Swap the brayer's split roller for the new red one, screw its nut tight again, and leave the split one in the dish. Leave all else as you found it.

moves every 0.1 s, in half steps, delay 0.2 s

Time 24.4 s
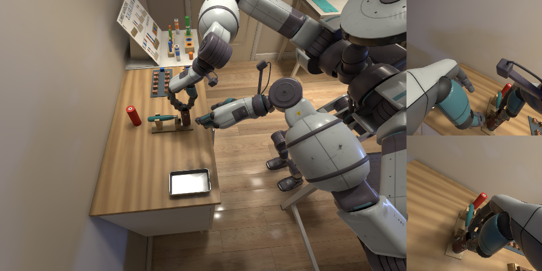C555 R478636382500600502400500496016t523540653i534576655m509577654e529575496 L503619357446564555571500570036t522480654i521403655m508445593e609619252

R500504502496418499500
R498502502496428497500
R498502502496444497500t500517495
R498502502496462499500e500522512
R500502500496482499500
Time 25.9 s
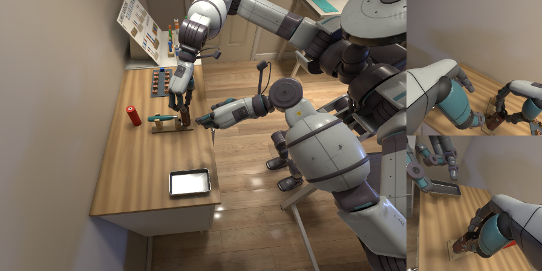C555 R478636383500600500445500417019t523539653i534576655m509578654e531589513 L503619357446564555571500570036t522480654i521403655m508445593e609619252

R500502500500556498500t500492500i500509500m500508500e495490483
R502502498502572500500t499493500i499508499m500509500e487494469
R503502496502584500500t499496500i499504500m500507500e474512451
R501498496502594502500t499500500m500501500
R500502498502600500500i500499500m500497500
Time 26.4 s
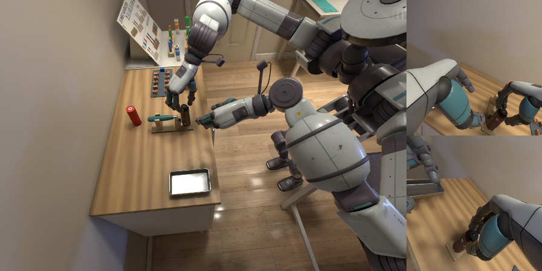C555 R478636383501600500416501446033t522532653i534584654m509586654e530587510 L503619357446564555571500570036t522480654i521403655m508445593e609620252

R501498496504604501500i500499500m500496500
R501500496504608501500
R501500494504608501500e486450380
R501500496504608499500e496440380
R500496498504608499500e497460386
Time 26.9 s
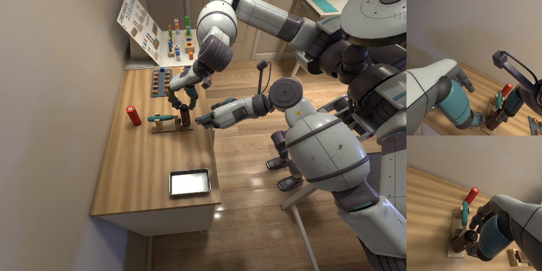C555 R478636383500600498407501536033t521532653i534584655m509585654e523583488 L503619357446564555571500570036t522480654i521403655m508445593e609620252

R500500498504608499500e506456392
R498500498505608497500e521436390
R498496498505608497500e528436397
R498496498502608498500e523456411
R498496498500608498500e516476430
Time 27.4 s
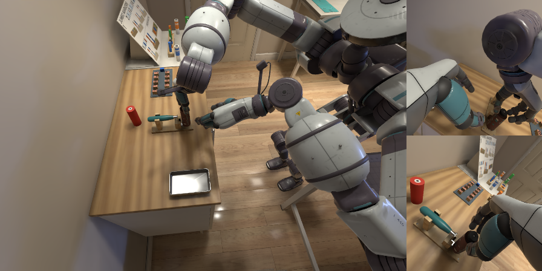C555 R478637382499600499481501598032t521532653i534584655m509585654e525569460 L503619357446564555571500570036t522480654i521403655m508445593e609619252

R496498499500608498500e506498454
R496500499500608498500
R498500500498608498500e488520510
R498500502496608497500
R498498502496608497500
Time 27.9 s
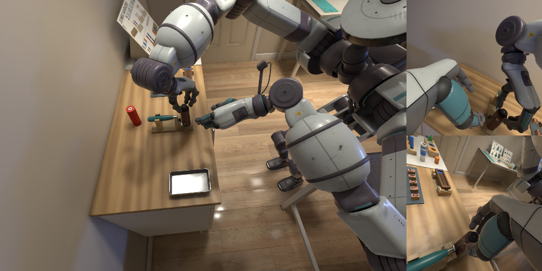C555 R478636382499600501573500568032t521532653i534584655m509585654e527565446 L503619357446564555571500570036t522480654i521403655m508445593e609619252

R500498502496606497500e492510582
R500500500496604497500e489528612
R500498502496604499500e489542634
R499498504494606499500e502534642
R500496502494608499500
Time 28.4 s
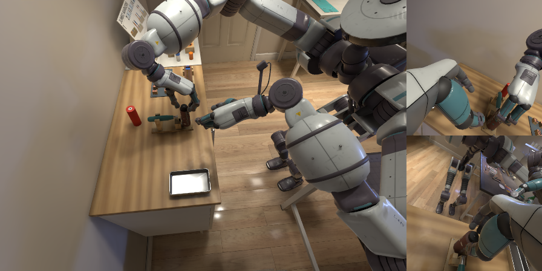C555 R478637382499600502597501476032t521532653i534584655m509585654e525569463 L503619357446564555571500570036t522480654i521403655m508445593e609620252

R502494500494608501500
R504494501494602501500e543474607
R504496501494592501500e537492595
R500498500494574501500e529494570
R498498500494552501500e523492546
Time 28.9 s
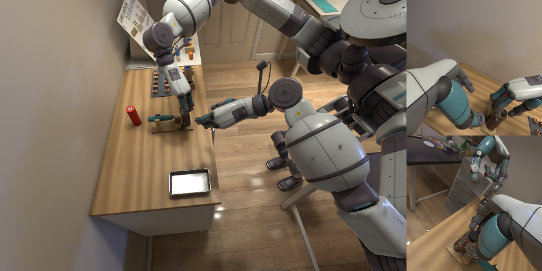C555 R478636383500600503534502406032t521532653i534584655m509585654e531567493 L503619357446564555572500570036t522480654i521403655m508445593e609620252

R500498498496530501500e514496527
R502500498498512502500
hold
hold
Rm500501500
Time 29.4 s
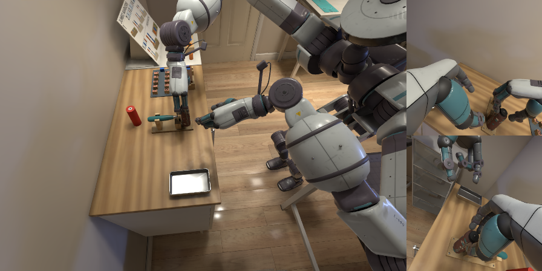C555 R478636383501600500492500400032t521532653i534584655m509585654e536566503 L503619357446564555571500570036t522480654i521403655m508445593e609620252

R500498500t500503500i500496500m500497500e497508504
R500498498500498500500t500504500i500495500m500494500e495514505
R500498500500496500500t500504500i500495500m500491500e491520503
R500500500500492500500t500504500i500495500m500496500e489524502
R500500500500482500500t500504500i500495500m500496500e482540501
